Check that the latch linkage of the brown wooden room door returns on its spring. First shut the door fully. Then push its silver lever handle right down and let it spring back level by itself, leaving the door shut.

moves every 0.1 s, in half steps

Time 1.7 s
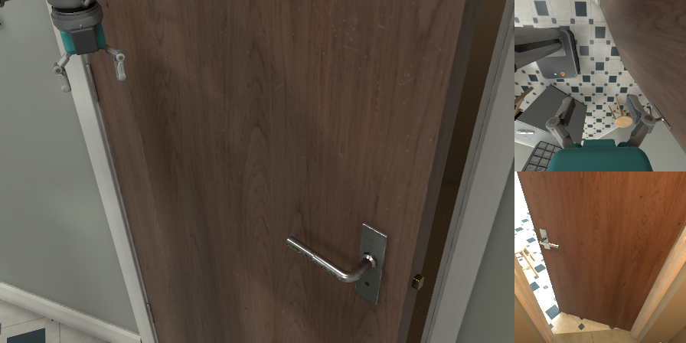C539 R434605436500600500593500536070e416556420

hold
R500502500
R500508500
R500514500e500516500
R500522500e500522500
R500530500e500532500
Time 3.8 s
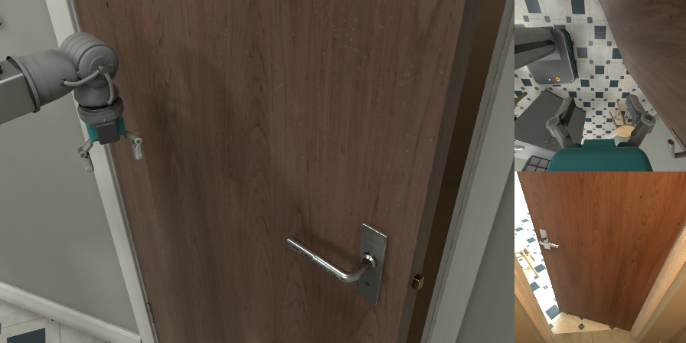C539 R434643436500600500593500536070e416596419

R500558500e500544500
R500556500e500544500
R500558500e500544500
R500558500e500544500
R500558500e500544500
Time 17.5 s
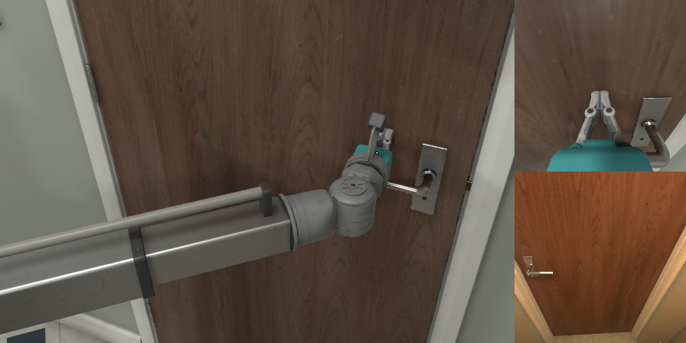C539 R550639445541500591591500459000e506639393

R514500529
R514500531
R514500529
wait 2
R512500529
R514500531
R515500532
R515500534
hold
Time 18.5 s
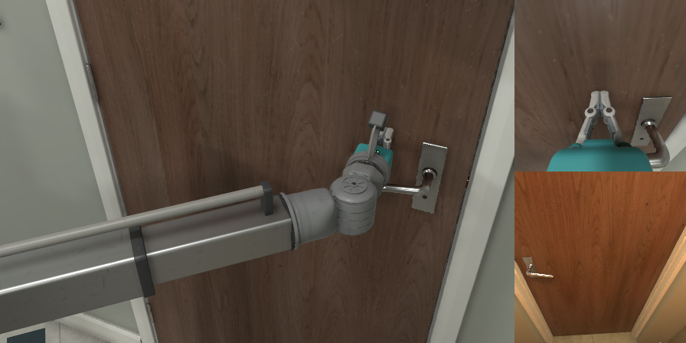C539 R550639445541500591591500459000e506639394

R517500534
hold
hold
hold
R514500529
R511500526
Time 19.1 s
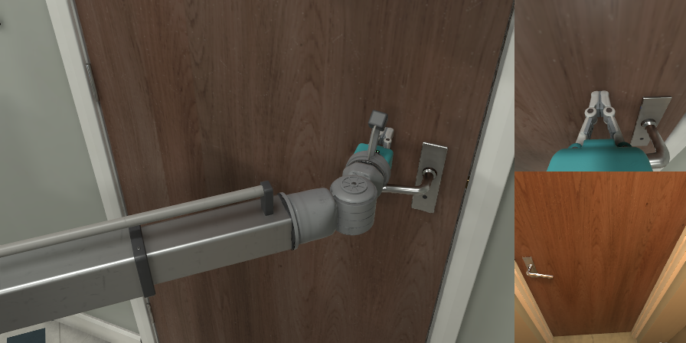C539 R550639445541500591591500459000e506639394

R509500521
R507500516
R505498510
R502498507
R499498502
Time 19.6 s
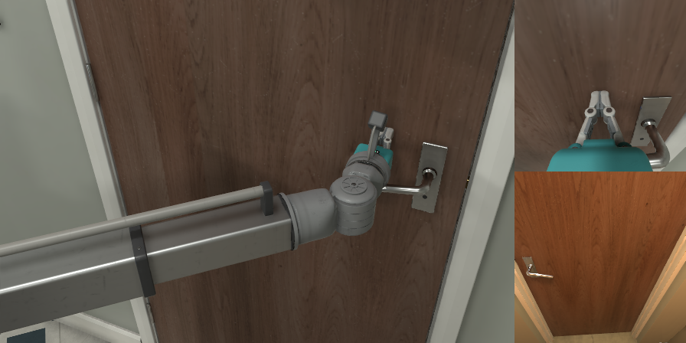C539 R550639445541500591591500459000e506639394

R498500499
R497500497
R497500497
R498500495
R498500495
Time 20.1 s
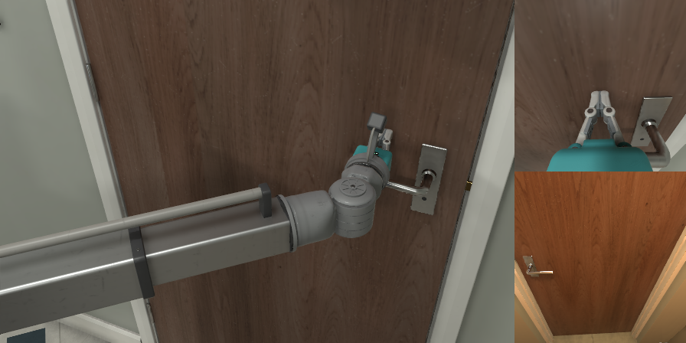C539 R549639444541500591591500459000e506639392

R494498493
R491498496
R489500500
R489500502
R489500502
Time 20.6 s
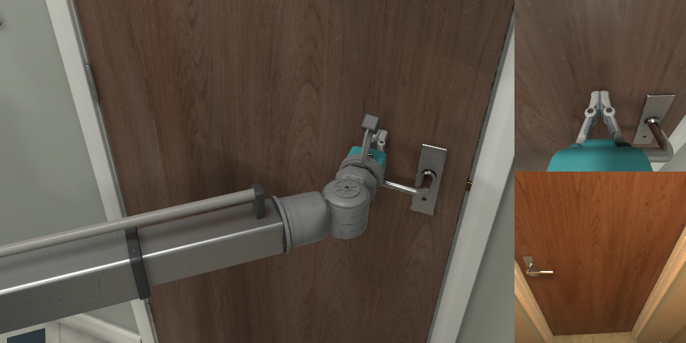C539 R547639444541500591591500459000e503639392

R491500501
R496500500
hold
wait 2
R500508500e499508502
R500522500e499524502
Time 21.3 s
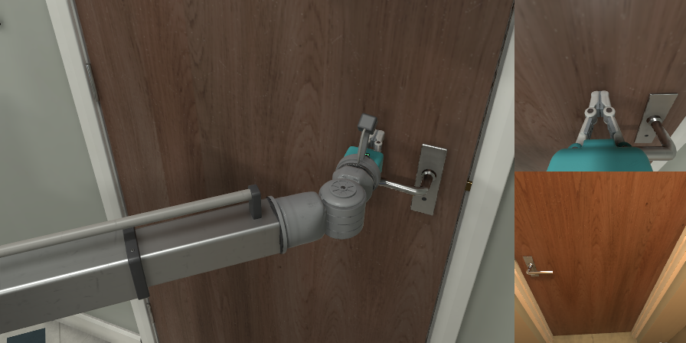C539 R546639444541500591591500459000e502639392

R500540500e499536502
R500552500e499544502
R500556500e499544502
R500554500e500544500
R500550500e500544500
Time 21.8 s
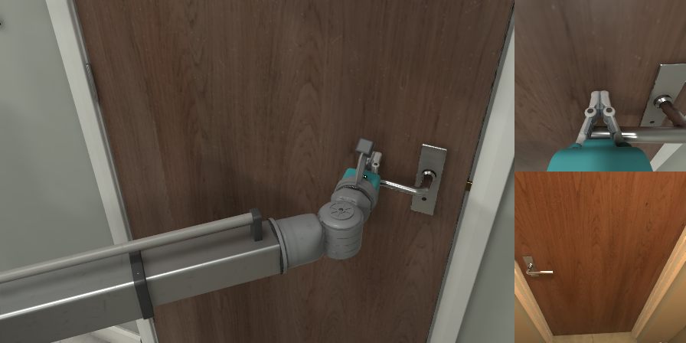C539 R546652444541502591591500459000e502651392

R500548500e500544500
R500548500e500544500
R500538500e500544500
R500522500e500528500
hold
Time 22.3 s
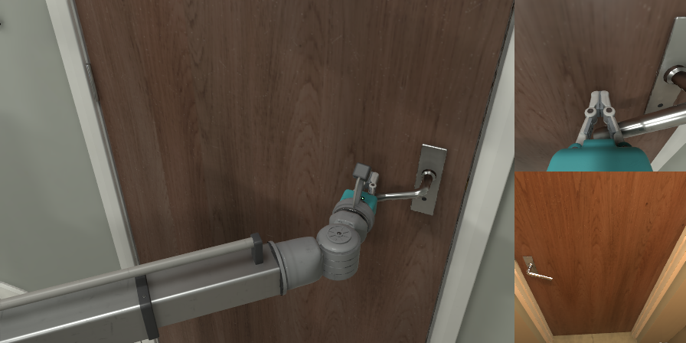C539 R546662444541500591591499459000e502662392

hold
hold
hold
R504498501
R505498504
R506500507
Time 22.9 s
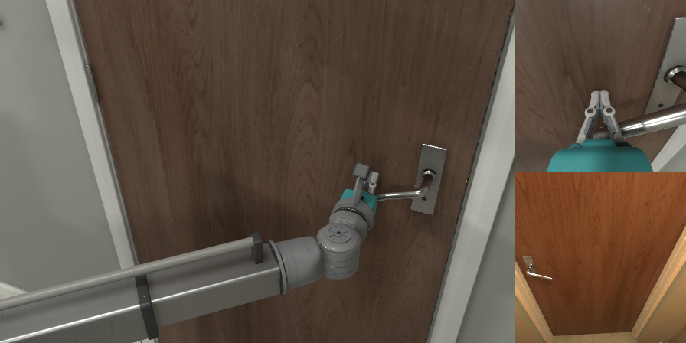C539 R546662445541500591591499459000e502662393

R508500507
R506500507
R505500509
R505500509
R505500510
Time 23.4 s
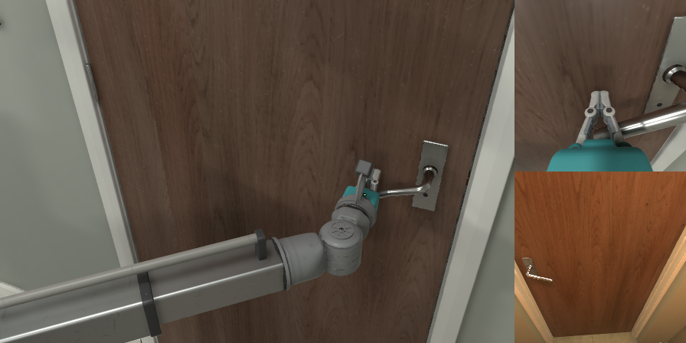C539 R547662447541500591591499459000e504662395

R505498510
R505498509
R503498508
R504500506
R504500506
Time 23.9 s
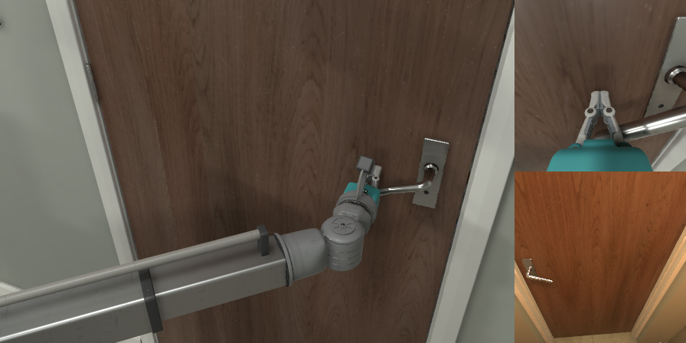C539 R548662449541500591591499459000e504662397

R504500506
R504498506
hold
R504498506
hold
hold
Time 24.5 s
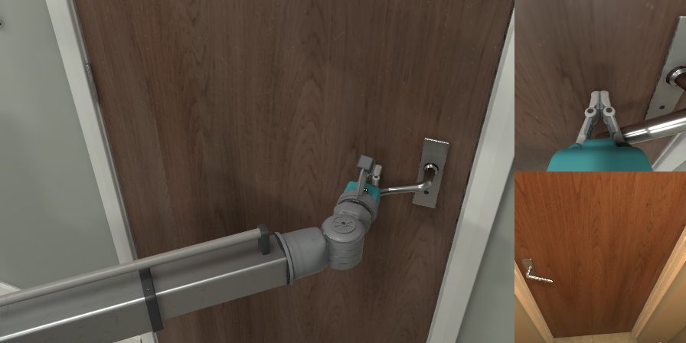C539 R548662450541500591591499459000e505662397

R503498503
hold
hold
R503494503
R503482503e503482503
R503464503e503468503
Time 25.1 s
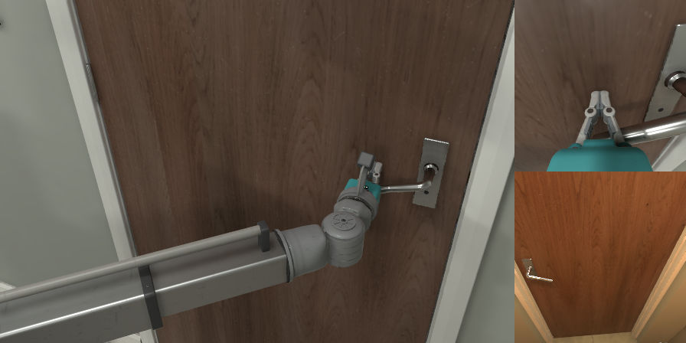C539 R548660450541500591591499459000e505660397

R503452503e503458503
R503450503e503454503
R503458503e501458503
R501472503e501472503
hold
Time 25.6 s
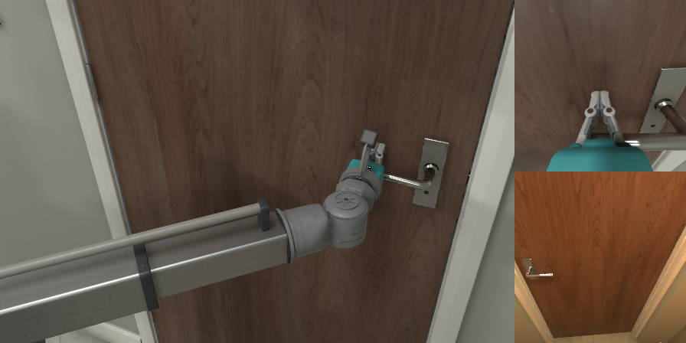C539 R548649449541500591591499459000e505649397

hold
R501500503
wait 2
R502494501503500499500
R501486496507500498500
R505476493512502496500
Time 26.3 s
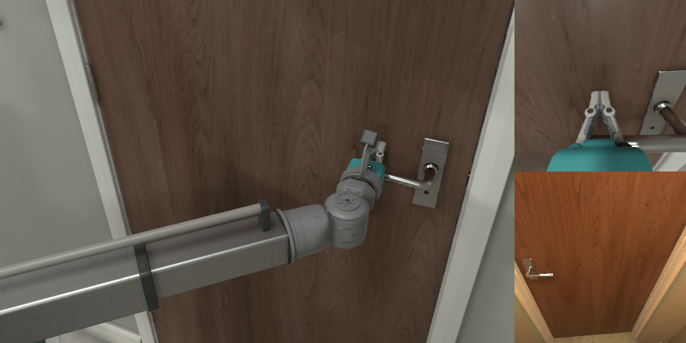C539 R549648449541497591591500459000e505649397

R508470490516502493500
R507470492514500492500
R506476496513500494500
R503484499508500497500
hold
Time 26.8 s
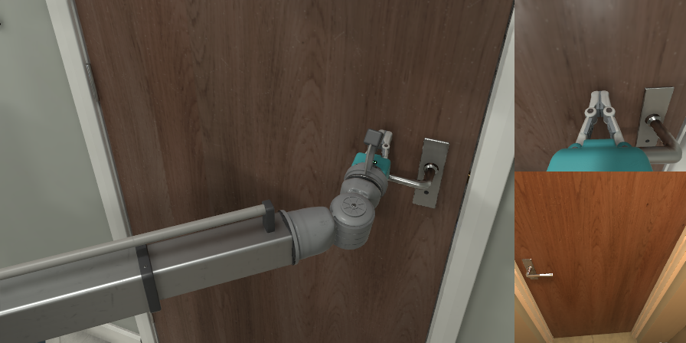C539 R550642448541485590591500459000e507649396

hold
hold
hold
R498510499e500512500
R500526500e500528500
R500542500e501538498
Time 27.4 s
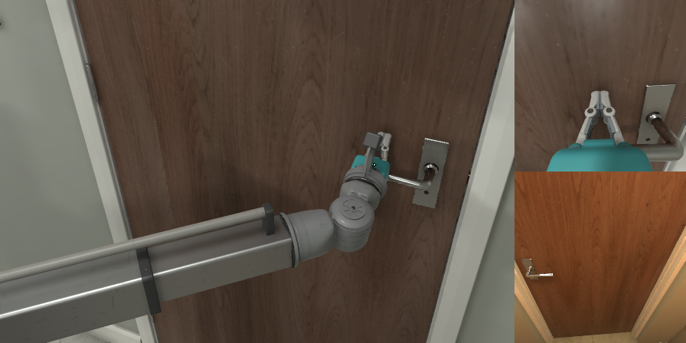C539 R550644448541485590591500459000e507652396

R500552500e501544498
R500554500e501544498
R501552498503500499500e501544498
R501550498e501544498
R500540500e502544501
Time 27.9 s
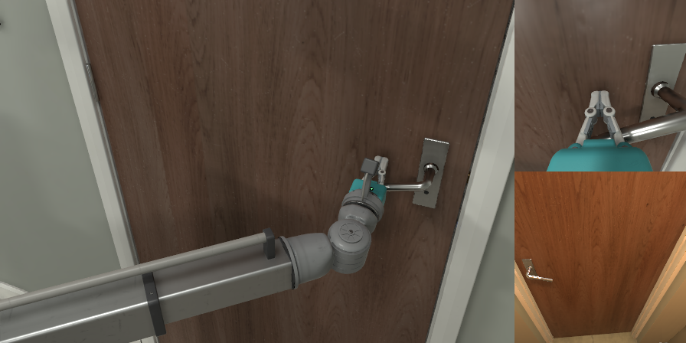C539 R550658448541486590591500459000e506664396

R502526501e502532501
hold
hold
hold
hold
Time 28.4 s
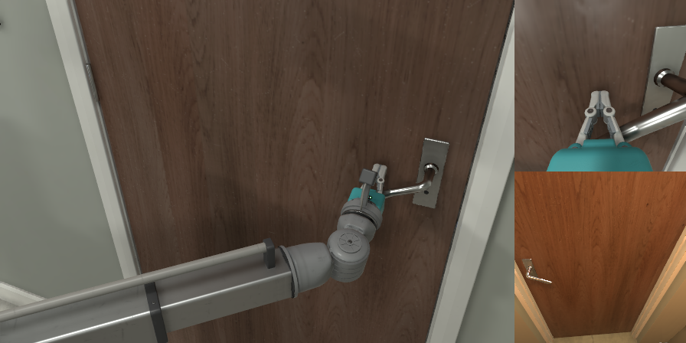C539 R550661448541485590591500459000e506668396

hold
R502502501
R502508501
R502512501
R502508501
hold
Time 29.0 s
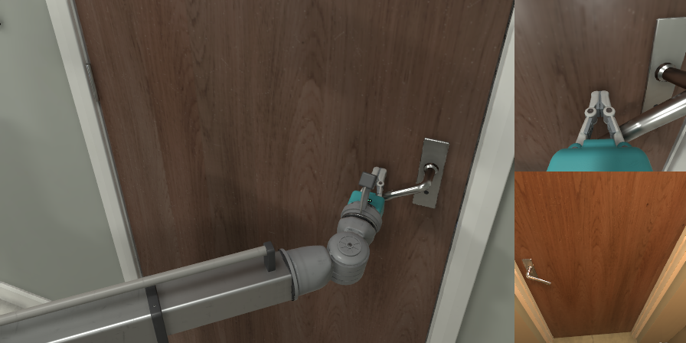C539 R550663448541485590591500459000e506670396

hold
R500502500
R500508500
R503512499
R503510499
hold
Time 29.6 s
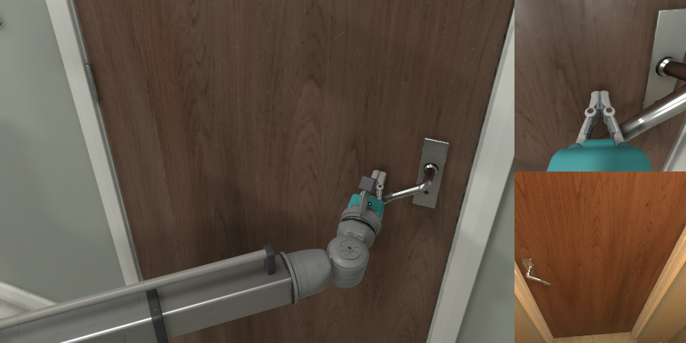C539 R550665448541485590591500459000e506672396

hold
hold
R502502501
R502508501e502510501
R502514501e502512501
hold
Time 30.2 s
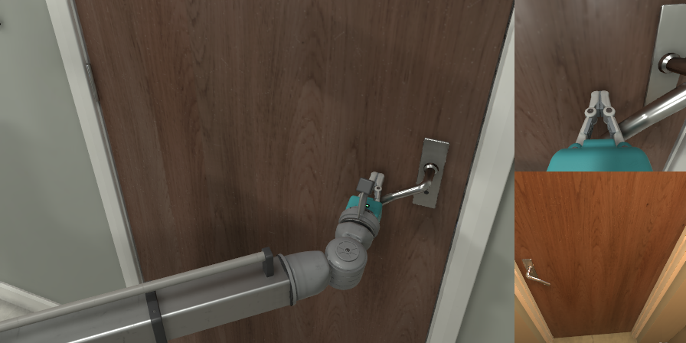C539 R549666448541485590591500459000e506674396

hold
hold
hold
R506502502
R500502504502498501500
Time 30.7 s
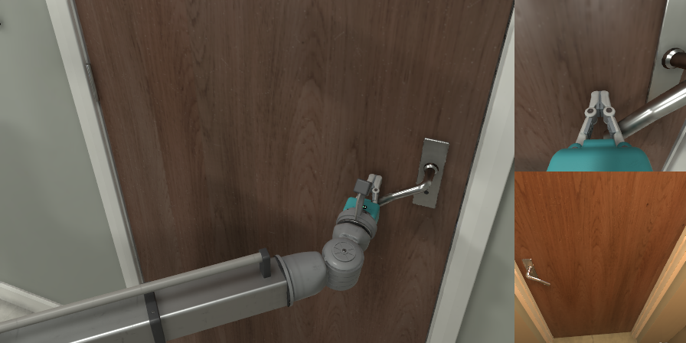C539 R548667448541486590591499458000e505674396

R497504507502498501500
R494506509499498502500
R490512509494498504500
R485516511490500505500
R478522513487500506500
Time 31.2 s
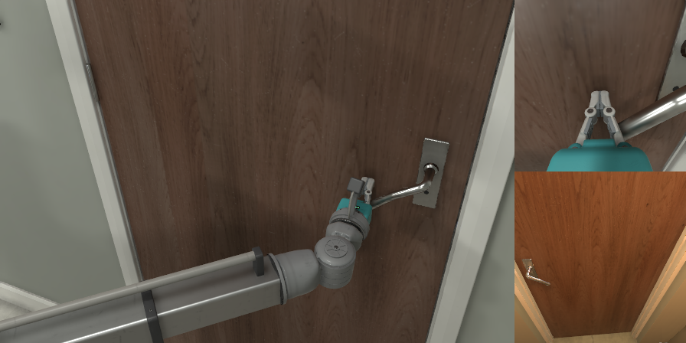C539 R545671450541493591591499459000e502674398

R471524512486500508500
R472520511491500505500
R475510509495498502500
R483504506
R490498503
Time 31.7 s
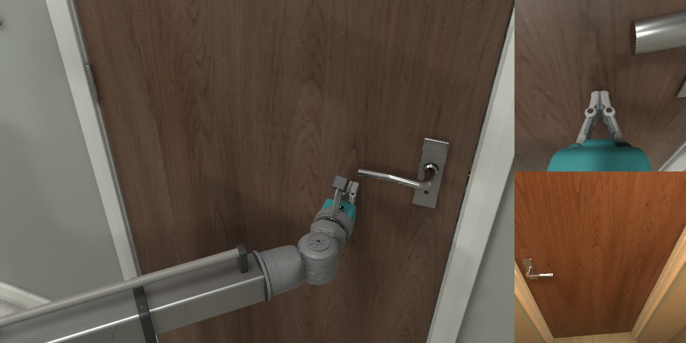C539 R539675453541500591591500459000e496675400

R496498500
hold
hold
hold
R495500490
R490500477
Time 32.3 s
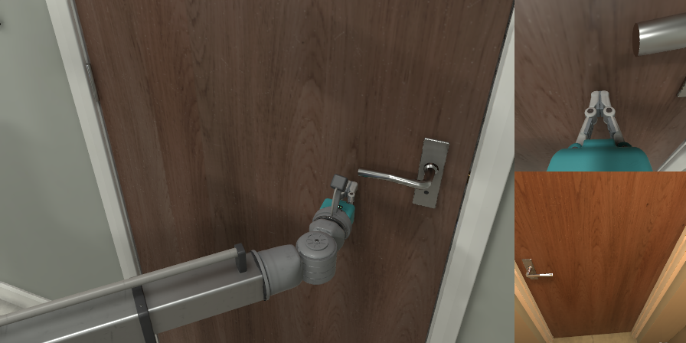C539 R538674452541500591591500459000e495674399

R483500461
R478500451500500500520
R471498442
R466500433500500500540
R463500423
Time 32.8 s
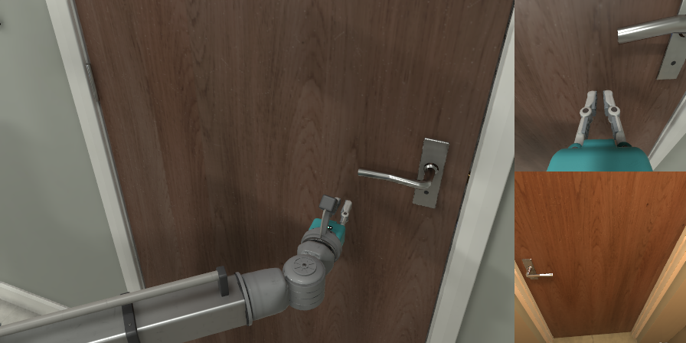C539 R531674438541500591591500459013e488674386

R465500420500500500540
R465500424500500500534
R468500429500500500540
R470500439
R477500448
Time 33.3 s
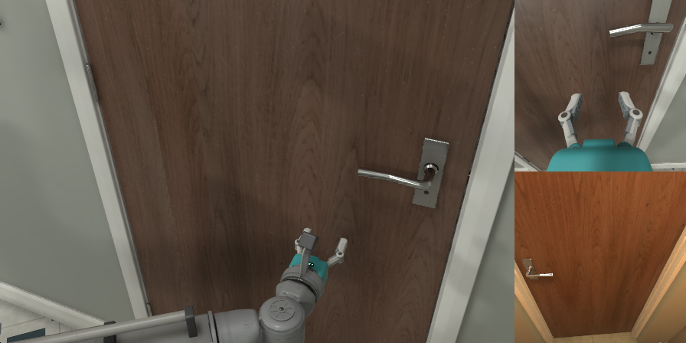C539 R522674418541500591591500459056e478674368

R482500463
R489500474
R494500489
hold
hold
